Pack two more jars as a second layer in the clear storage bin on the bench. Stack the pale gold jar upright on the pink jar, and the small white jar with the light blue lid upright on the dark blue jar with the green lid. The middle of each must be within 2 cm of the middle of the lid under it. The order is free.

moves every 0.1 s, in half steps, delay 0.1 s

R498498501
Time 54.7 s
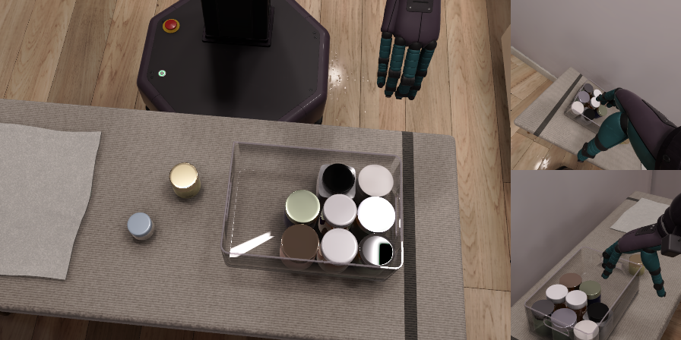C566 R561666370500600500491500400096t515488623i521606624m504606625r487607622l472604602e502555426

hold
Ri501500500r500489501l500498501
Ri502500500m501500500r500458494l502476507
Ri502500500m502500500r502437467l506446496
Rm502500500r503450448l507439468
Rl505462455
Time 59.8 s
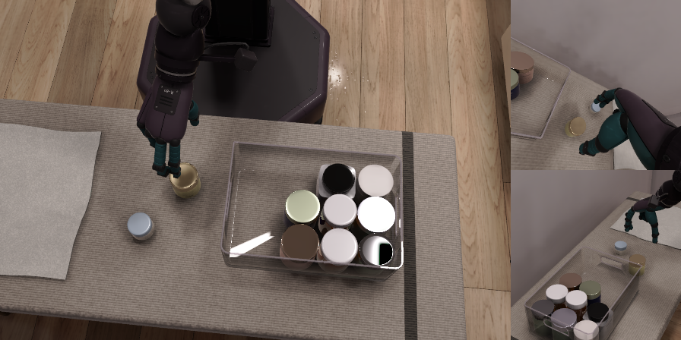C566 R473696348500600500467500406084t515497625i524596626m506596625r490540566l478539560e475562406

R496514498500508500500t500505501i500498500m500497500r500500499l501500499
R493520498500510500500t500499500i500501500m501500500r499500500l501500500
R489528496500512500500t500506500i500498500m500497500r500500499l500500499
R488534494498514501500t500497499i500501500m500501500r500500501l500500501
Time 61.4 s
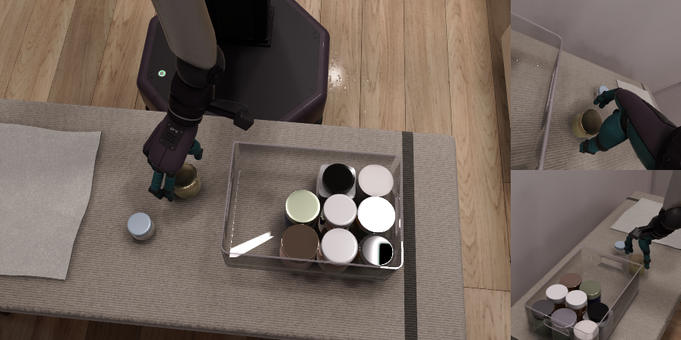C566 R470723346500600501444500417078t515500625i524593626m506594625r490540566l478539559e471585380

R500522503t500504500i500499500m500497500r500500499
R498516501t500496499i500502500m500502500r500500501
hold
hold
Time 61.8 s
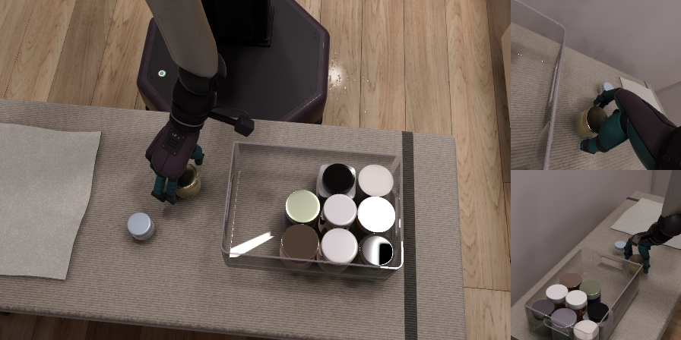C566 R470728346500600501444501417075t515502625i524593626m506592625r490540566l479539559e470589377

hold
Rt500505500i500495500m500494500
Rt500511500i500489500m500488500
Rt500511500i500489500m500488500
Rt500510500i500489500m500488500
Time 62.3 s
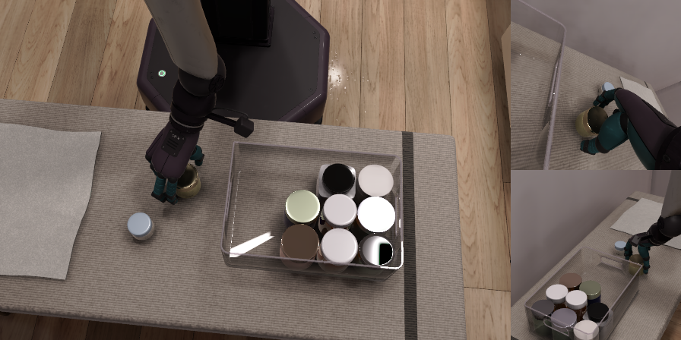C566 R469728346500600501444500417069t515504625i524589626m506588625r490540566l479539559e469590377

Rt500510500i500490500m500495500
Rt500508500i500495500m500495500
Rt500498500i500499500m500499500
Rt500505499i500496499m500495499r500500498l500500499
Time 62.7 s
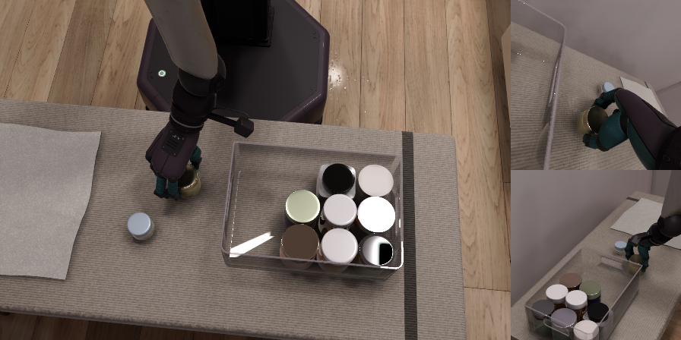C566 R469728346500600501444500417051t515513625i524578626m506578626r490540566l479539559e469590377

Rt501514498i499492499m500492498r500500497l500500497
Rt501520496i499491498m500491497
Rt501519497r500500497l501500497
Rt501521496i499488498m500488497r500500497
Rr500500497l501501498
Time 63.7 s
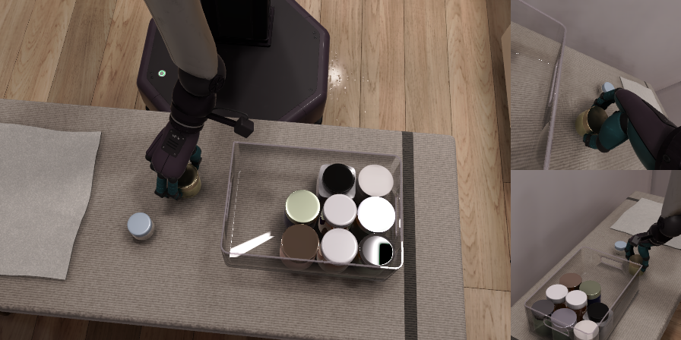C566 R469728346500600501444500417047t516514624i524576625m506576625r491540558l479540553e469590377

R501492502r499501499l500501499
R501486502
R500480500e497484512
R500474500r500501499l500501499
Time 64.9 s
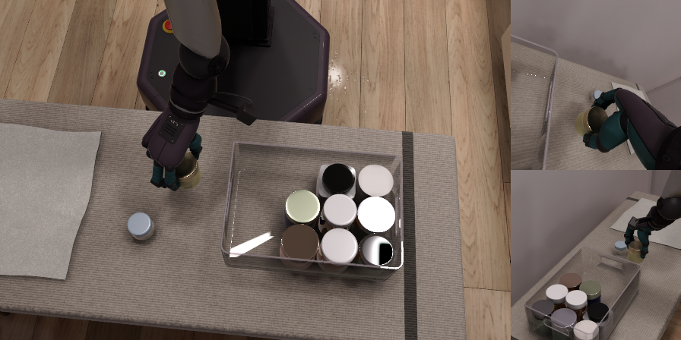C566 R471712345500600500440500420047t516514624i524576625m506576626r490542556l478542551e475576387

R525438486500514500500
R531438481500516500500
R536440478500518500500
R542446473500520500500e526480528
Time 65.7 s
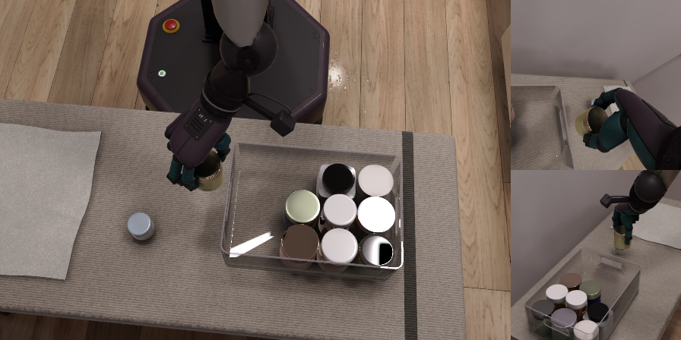C566 R484694336500600500424500435047t516514624i524576625m506576626r490542556l478542551e488566398

R565484461500522500500
R564488459500522500500
R564492459500522500500
R563496460500522500500
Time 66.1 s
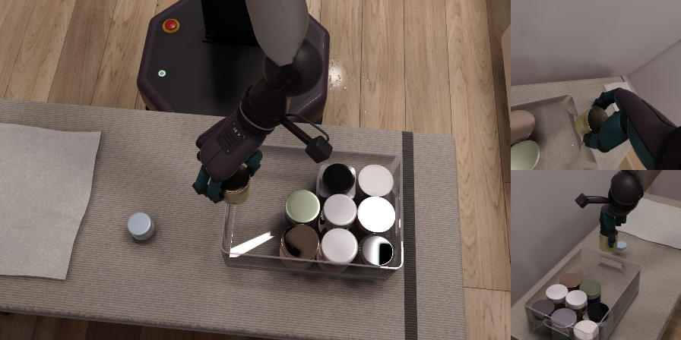C566 R496691329500600500416500446047t516514624i524576625m506576626r490542556l478542551e492568395

R562498463500522500500
R561502461499520498500
R558504464499520498500
R556508465499518498500
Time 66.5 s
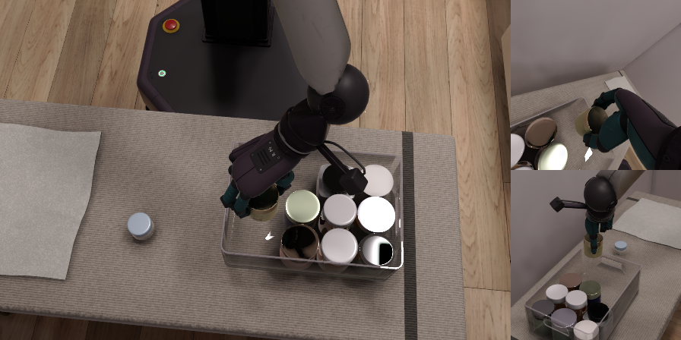C566 R507691322500600500410500457047t516514624i524576625m506576626r490542556l478542551e496574388

R554510469500518500500
R548514471500516500500
R543518475500514500500
R536522478499510498500
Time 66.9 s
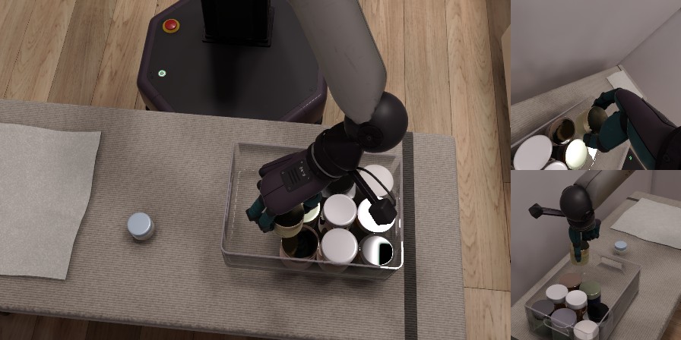C566 R516693316500600500406500467047t516514624i524576625m506576626r490542556l478542551e502582382

R531526481499508498500
R522528486500506500500
R517528490500504500500
R508524494
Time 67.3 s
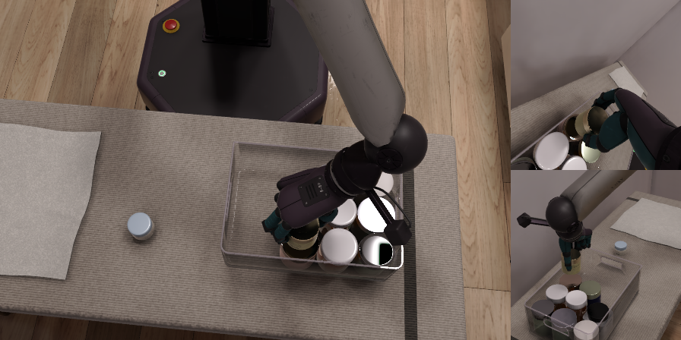C566 R522698313500600500404500472047t516514624i524576625m506576626r490542556l478542551e506589378

R505520496
R500514500
R500508500t502521496m500489496r500501499
R498502501
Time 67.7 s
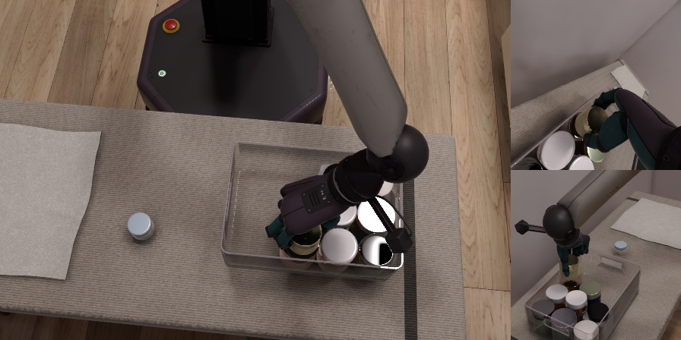C566 R523702312500600500404500472047t516514624i524576625m506576626r490542556l478542551e507592376

hold
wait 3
R500500503
hold
R498504501
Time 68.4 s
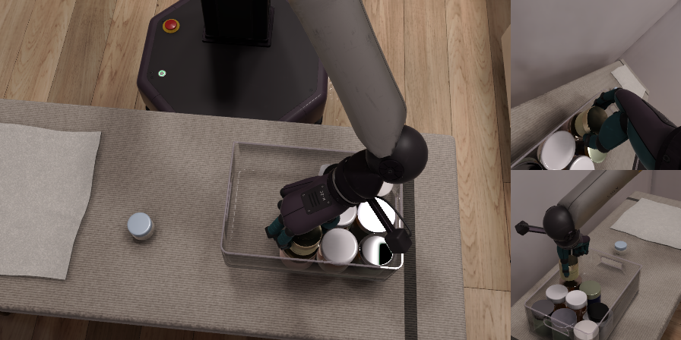C566 R523703312500600500404500472047t516514624i524576625m507575625r490543556l478542551e508593375

R498506501
R498510501500502500500
R498512501
R498512501e510510497
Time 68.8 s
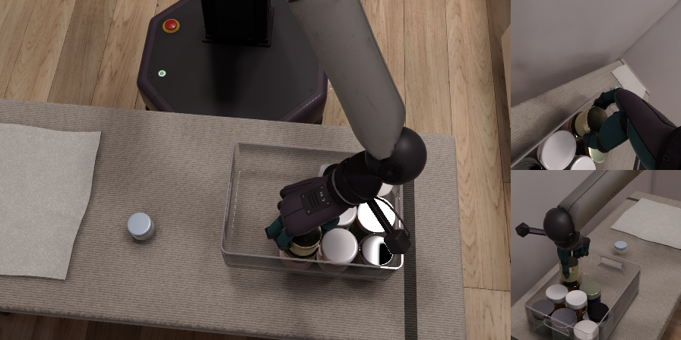C566 R523704312500600500404500472047t516514624i524576625m507575625r490543556l478542551e508594375

R498512501
R500512500
R498510501
R498506501
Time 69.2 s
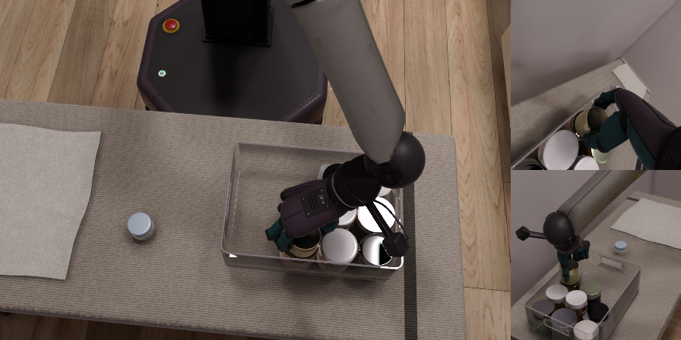C566 R523707312500600500404500473047t516514624i524576625m507575625r490543556l478542551e509595374

R498502501
R498502501
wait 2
R498504501t500511499i499495499m500495499
Rt500501500i500500501m500500501
Rt500498500i500502500m500502500
Rt500496500i500504500m500504500
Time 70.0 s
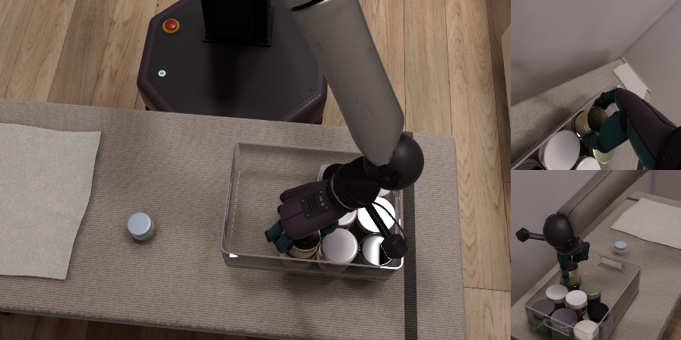C566 R523707312500600500404500473048t516513624i524576625m507575625r490543556l478542551e509596374

Rt500491500i500511500m500512500r500499502l500499501
Rt500489500i500513500m500514500r500497503l501497503
Rt499494500i500509500m500510500r500498506l500498505
Rt499499500r500499504
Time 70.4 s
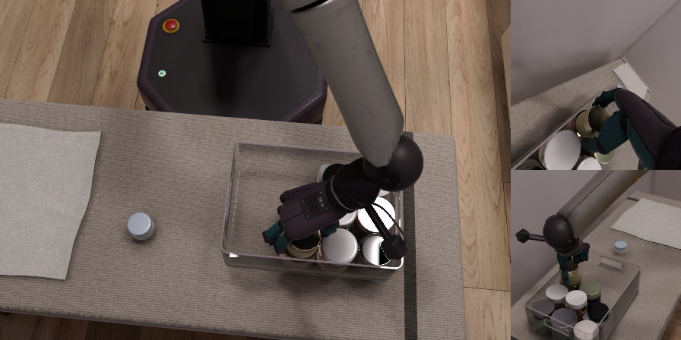C566 R523708312500600500404500473071t516503624i524589626m507589625r490541558l479539553e509596374

Rl500500502
Rr500500502l501500502
hold
Rr500500502
Rr500500502l500500502
Rr500500502
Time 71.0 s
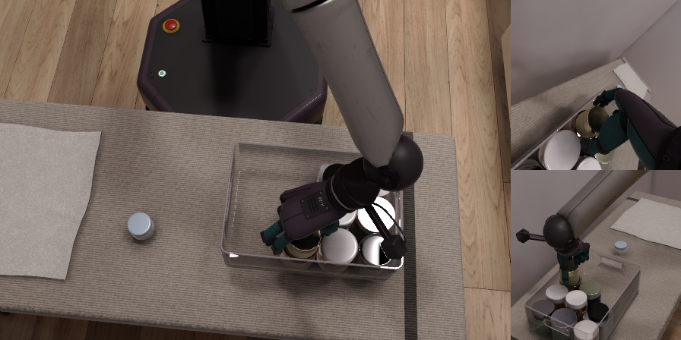C566 R523708312500600500404500473072t515503624i524590626m507591625r490540564l479539558e509596374

Rr500500502l500500502
Rr500500502
R498494501
R498490501
R498482501
R500474503
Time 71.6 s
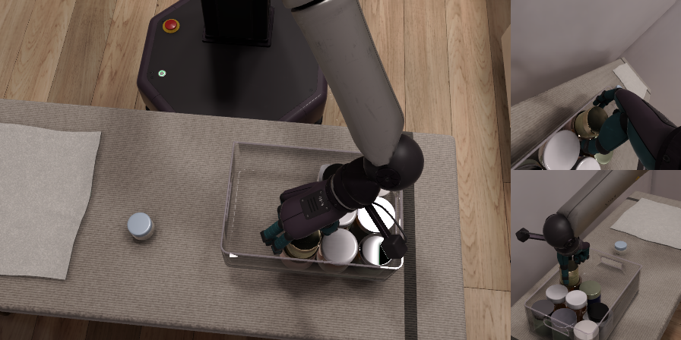C566 R523707312500600500404500473072t515503624i524590626m507591625r490540566l479539560e509596374

R500466503
R500460503
R498460501
R498460501
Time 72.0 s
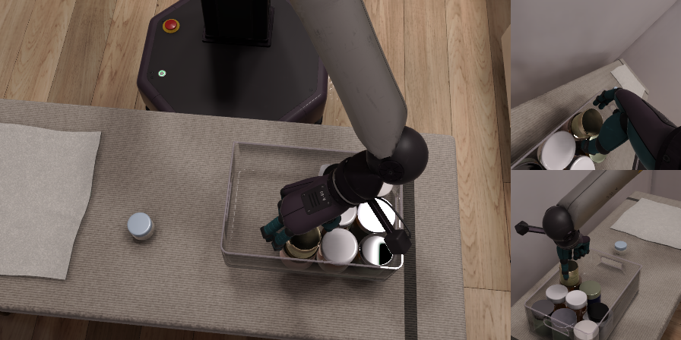C566 R523702312500600500404500473072t515503624i524590626m507591625r490540566l479539560e508593376

R498468501
R500474500
R500484500
hold
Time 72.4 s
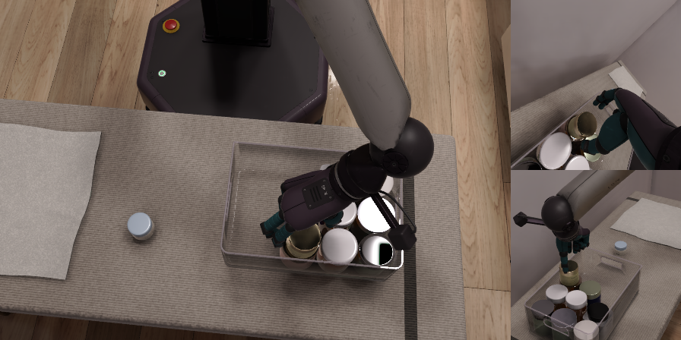C566 R523696312500600500404500473072t515503624i524590626m507591625r490540566l479539560e507590377

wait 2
R497496502
R492494503
R485490504
R476488505
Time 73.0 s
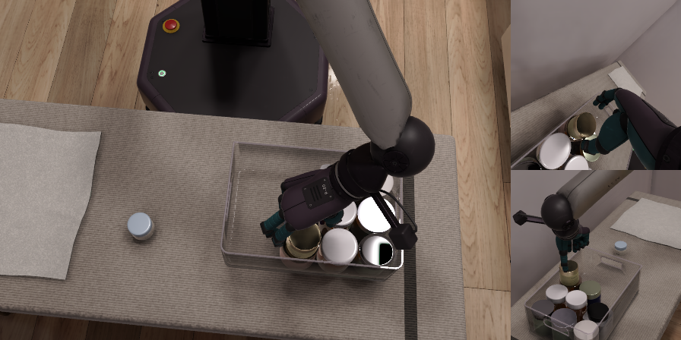C566 R522696312500600500404500473072t515503624i524590626m507591625r490540566l479539560e506589378

R468486507
R460486507500498500500
R453488508
R447488510500496500500
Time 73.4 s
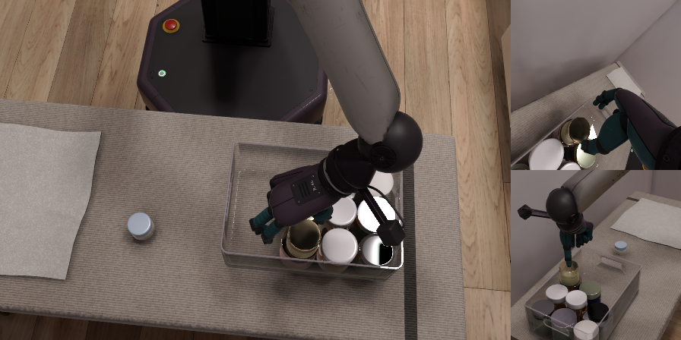C566 R518694313500600500404500473072t515503624i524590626m507591625r490540566l479539560e504586379

R438490511
R436490511500496500500e473472518
R428492511500496500500
R424492512500494500500
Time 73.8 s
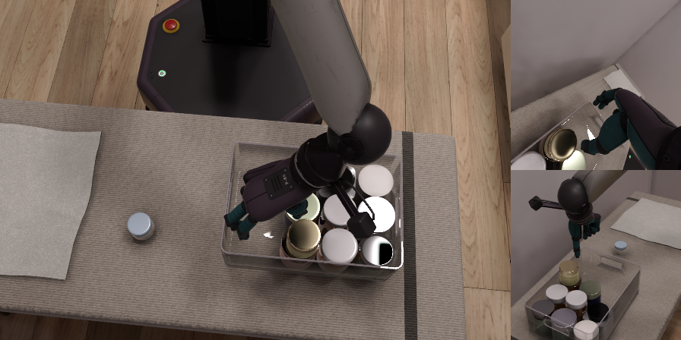C566 R508692314500600500404500471072t515503624i524590626m507591625r490540566l479539560e498582381

R418494514500494500500
R416496516500494500500
R412498516500494500500
R409498516500494500500
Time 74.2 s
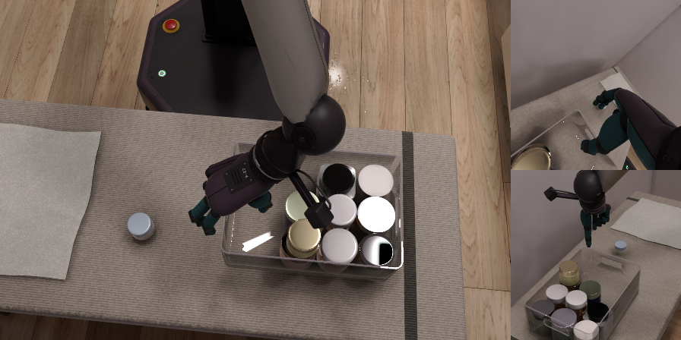C566 R494691316500600501406500467072t515503624i524590626m507591625r490540566l479539560e492577385

R408500517500494500500
R408500517499494498500
R408504517498494501500
R406508516498494501500e470490513
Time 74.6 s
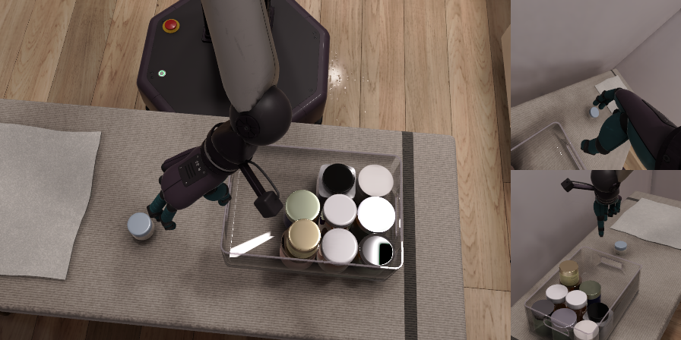C566 R479692319500600501407500464072t515503624i524590626m507591625r490540566l479539560e485574388

R408514517500494500500e473496508
R408520517
R412530516500496500500
R419540516
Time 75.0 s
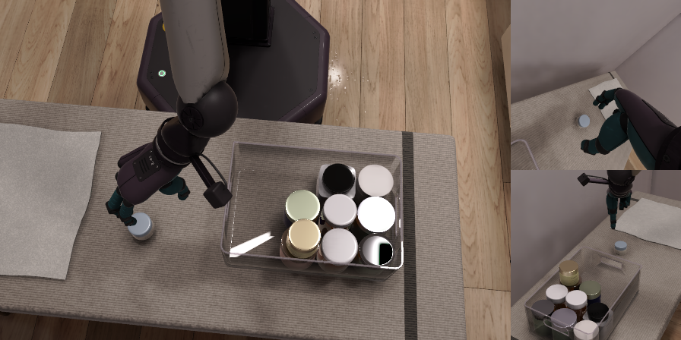C566 R462694321500600500408500460072t515503624i524590626m507591625r490540566l479539560e480573390

R438556514
R459566509500498500500
R479574506
R490574503
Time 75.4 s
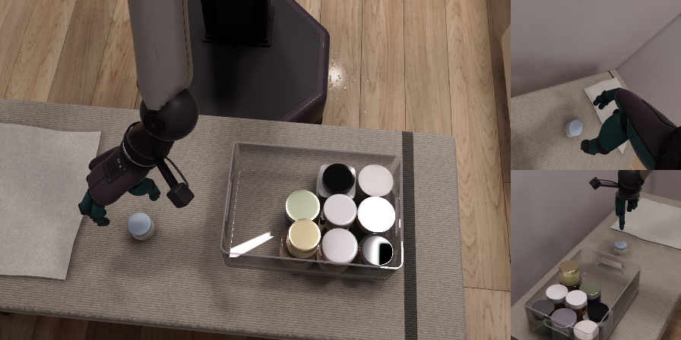C566 R451703324500600501409500459072t515503624i524590626m507591625r490540566l479539560e476577386

R497572502
R500570500
R500564500
R500560500
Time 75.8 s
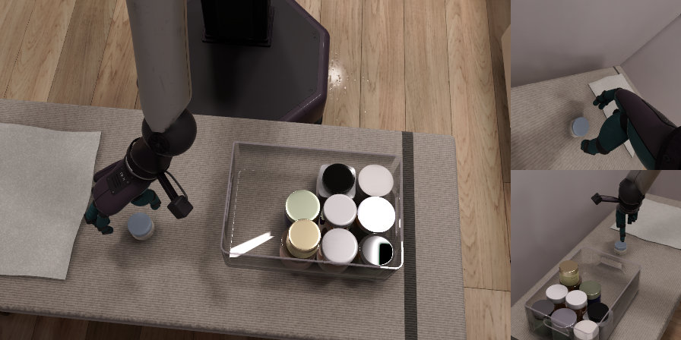C566 R449716324500600501409500459072t515503624i524590626m507591625r490540566l479539560e476586378

R498552501
R500546500
R500538500
R501532502
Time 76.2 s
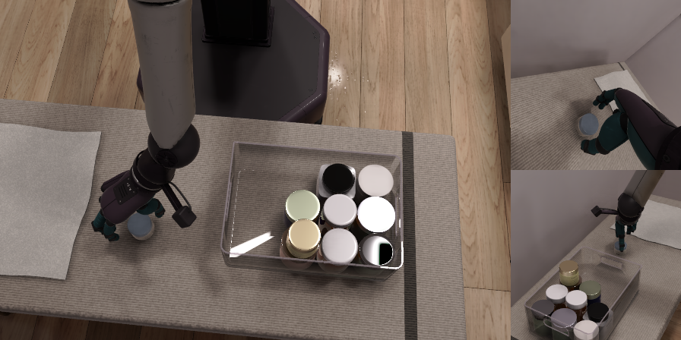C566 R449726323500600501409500459072t515503624i524590626m507591625r490540566l479539560e477593373

R501522502
R501512502
hold
hold
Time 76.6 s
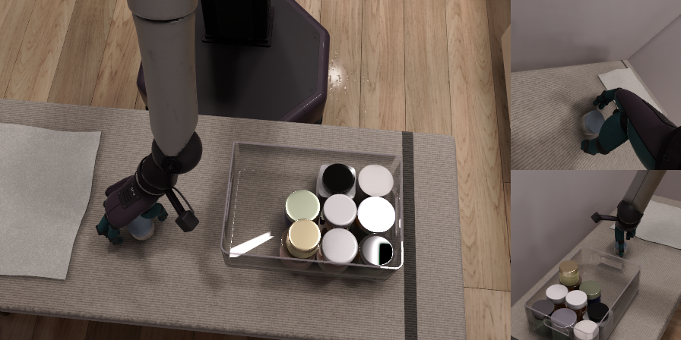C566 R450730323500600501409500459072t515503624i524590626m507591625r490540566l479539560e478597371

R500500500
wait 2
Rt500507500i500495500m500494500
Rt500513500i500489500m500488500
Rt500512500i500489500m500488500
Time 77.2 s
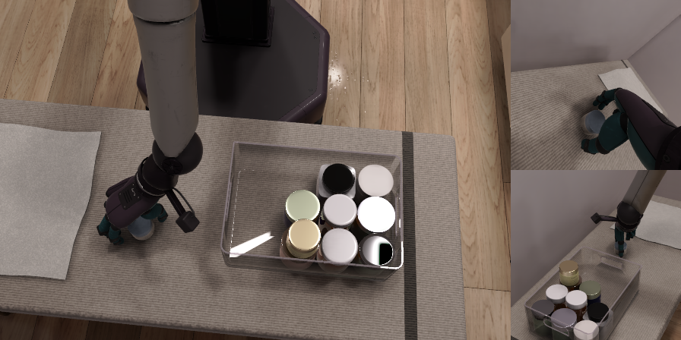C566 R450731323500600501409500459066t515507624i524588626m507587625r490540566l479539560e478597370

Rt500511500i500489500m500488500
Rt500510500i500489500m500490500
Ri500494500m500495500
Rt500498500i500499500m500499500
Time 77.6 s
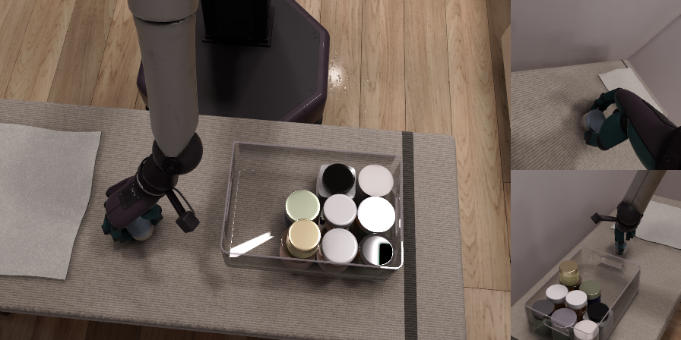C566 R450731323500600501409500459039t515519625i524573626m507574626r490540566l479539560e478597370

Rt500504499i499498499m500497499r500500499l500500499
Rt501512498i499494499m499493498r500500497l501500497
Rt501517496i499492498m499492497
Rt501515497r500500497l501501497
Rt501517496i499490498m500490497r500500497l501500497
R498498501t501517497l500500498
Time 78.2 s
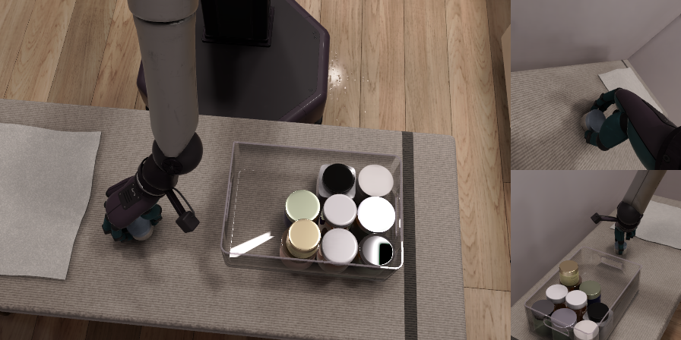C566 R450731323500600501409500459037t515520624i524572625m506573625r490540563l479539557e478597370

Rt500514498i499492499m500492499r500500497l500500498
Rt500512498i499494499m500494499r500500497l500500498
Rl500501498
Rr500501498l500501498
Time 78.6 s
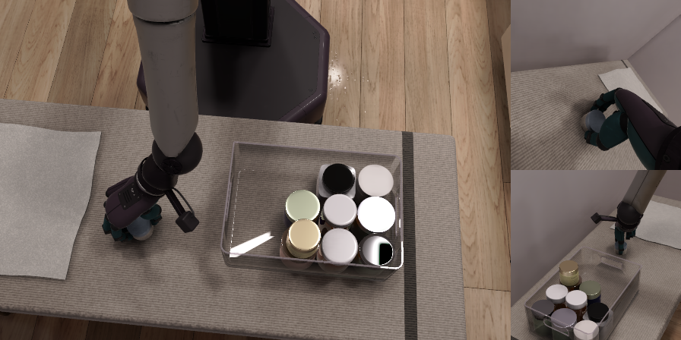C566 R450731323500600501409500459037t515519624i524571625m506572626r491540559l479540554e478597370

R500496503r499501498
R500492503
R498486501
R500480500r500501499l500501499
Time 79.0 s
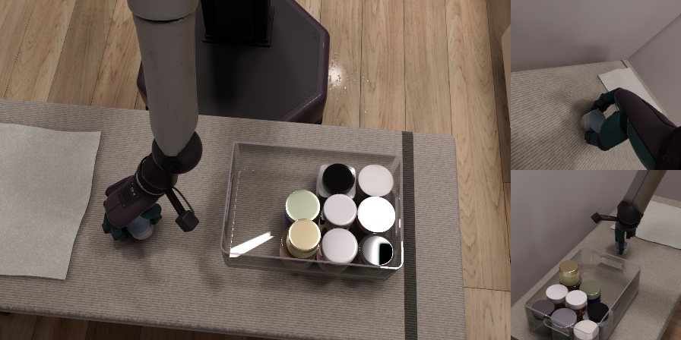C566 R450730324500600501409500459038t515519624i524571625m506572626r490541557l479541552e478597371

R500472500
R501464502
R501456502r500502499
R504452502t501513498m500493498e504464522
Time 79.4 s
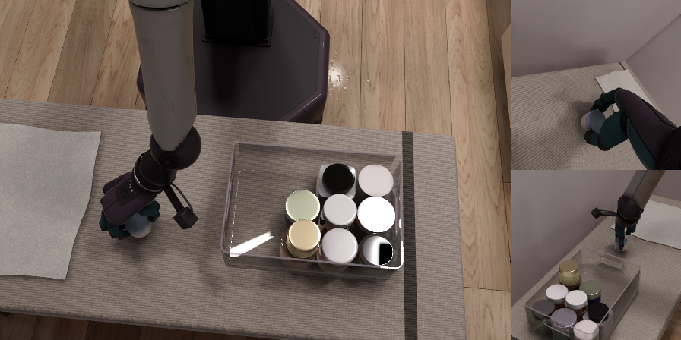C566 R450725323500600501409500459038t515519624i524571625m506572626r490542556l478542551e477594373

R506448501t501515497i500493499m500492498
R508444501t501517496i499492498m500491497
R512440503t501518496
R515436504
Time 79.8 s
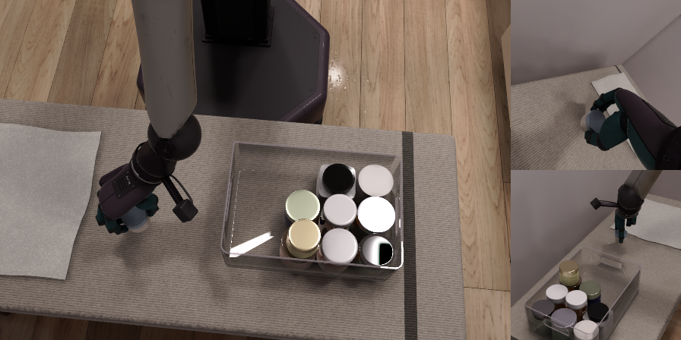C566 R451716323500600501409500459037t515520624i524571625m506572625r490543556l478542551e478587377

R522432503
R528432504
R536434505
R543436507
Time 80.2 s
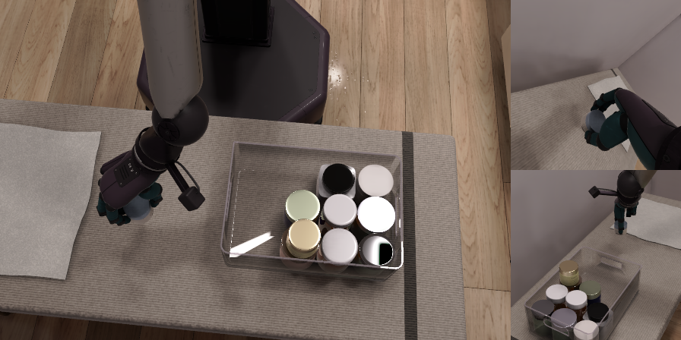C566 R455705324500600500409500459037t515520624i524571625m506572625r490543556l478542551e478579383

R556442511500502500500
R564450512
R574462512
R577472512
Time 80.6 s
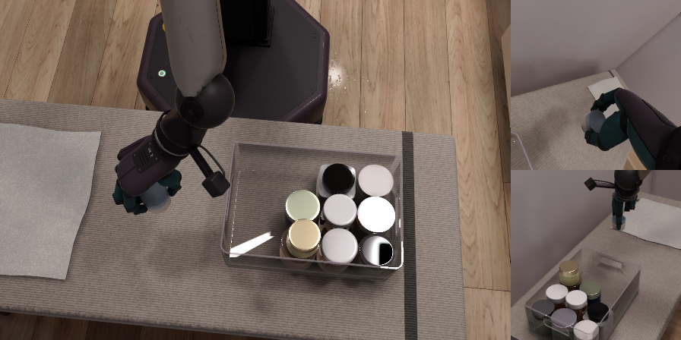C566 R465695325500600500409500459037t515520624i524571625m506572625r490543556l478542551e481572390

R584482512
R585490513
R587494512
R587496512500502500500
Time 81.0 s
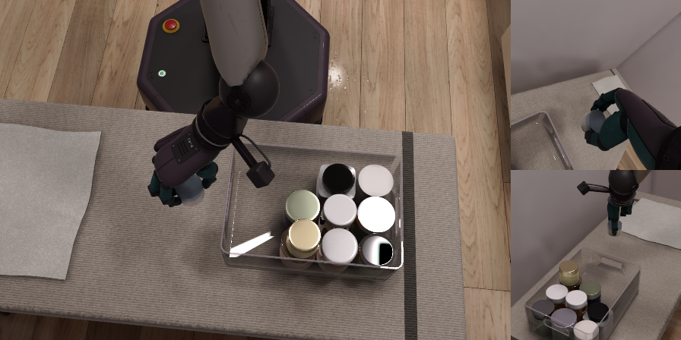C566 R479692327500600500409500459037t515520624i524571625m506572625r490543556l478542551e486570392

R586498510e539506495
R584498509e541508494
R582498508
R581498504
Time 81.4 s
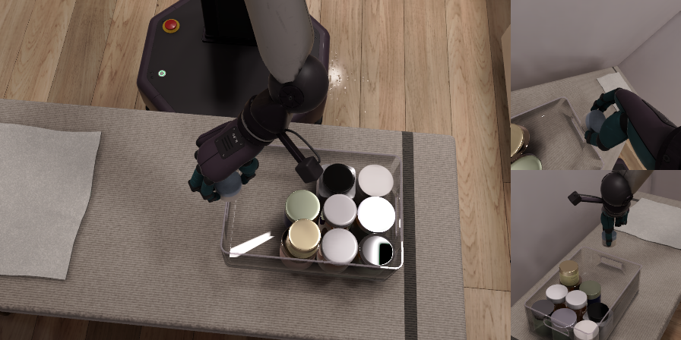C566 R495692329499600500408500460037t515520624i524571625m506572625r490543556l478542551e492571391

R578500504
R577502502
R571502501499502498500
R567504499
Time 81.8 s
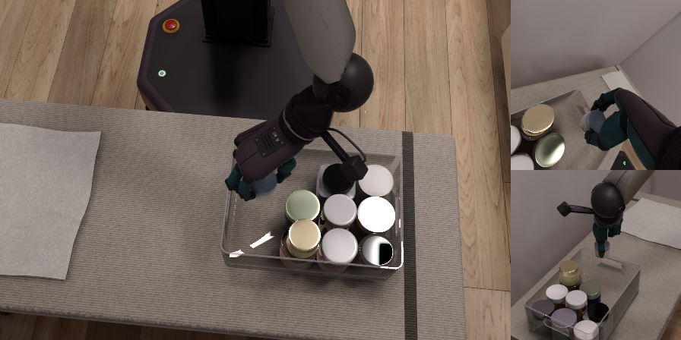C566 R508692330499600500408500461037t515520624i524571625m506572625r490543556l478542551e498573390

R560508497
R556516498
R546524498
R536530498
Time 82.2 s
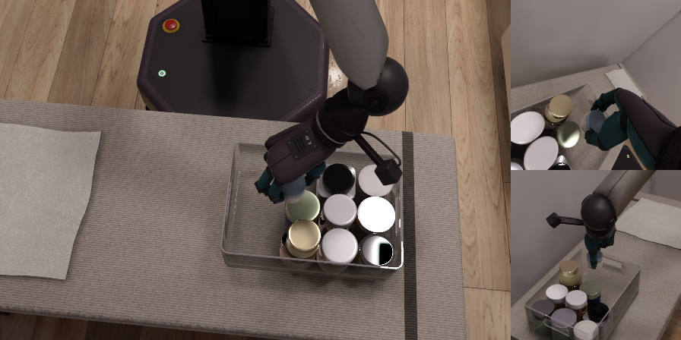C566 R519695329500600500408500461037t515520624i524571625m506572625r490543556l478542551e503577387

R526532498
R517534500
R508530501
R503526500
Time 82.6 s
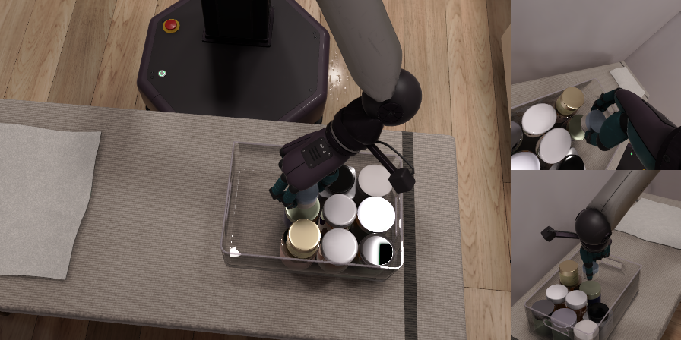C566 R524701328500600500408500461037t515520624i524571625m506572625r490543556l478542551e507582383

R500518500
R498510501
R498504501
hold
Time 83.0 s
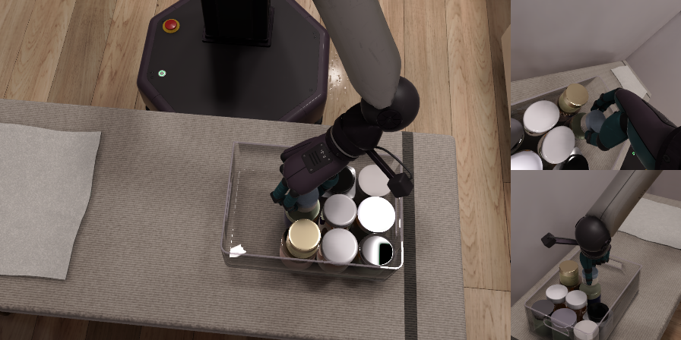C566 R524704328500600500408500461037t515520624i524571625m506572625r490543556l478542551e508585382

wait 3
R498500501
R498504501
R498508501
R498512501
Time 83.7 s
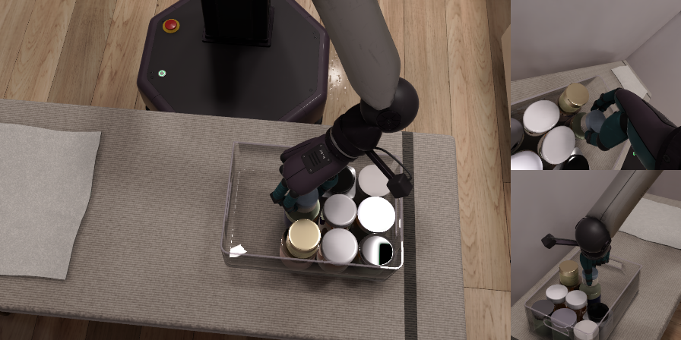C566 R524705328500600500408500461037t515520624i524571625m506572625r490543556l478542551e508585381

R498512501
R498514501e512510496
R500512500
R500512500
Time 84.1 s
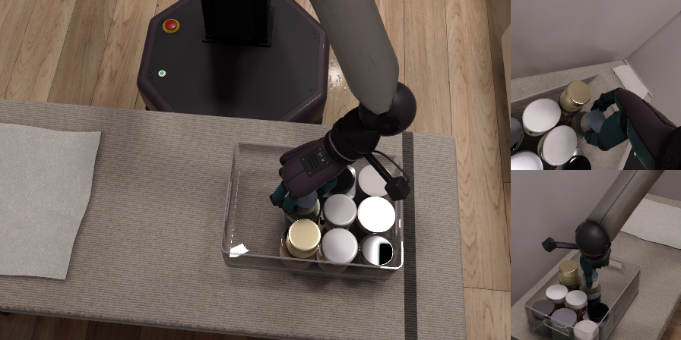C566 R524707328500600500408500461037t515520624i524571625m506572625r490543556l478542551e509586380

R498510501
R498508501
hold
R498502501
